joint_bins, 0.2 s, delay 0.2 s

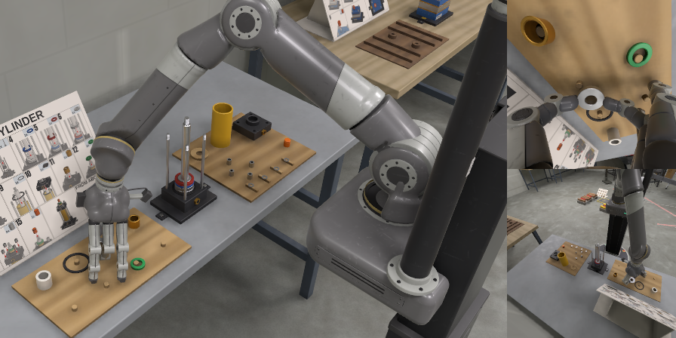R joints -12 56 20 93 -29 31 -117, 600 304 23, 7 16 -98, -87 50 2, 39, tips 0 -33 158, 30 104 172, 0 29 161, -30 95 176. Torso joints 830. Base. Camera -253 967 1101, 44 -65 -62, -78 -62 10

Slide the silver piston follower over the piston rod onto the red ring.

135 108 130 140 133 135 134 41 128 128 128 128 126 128 128 128 128 128 128 128 128 128 128 128
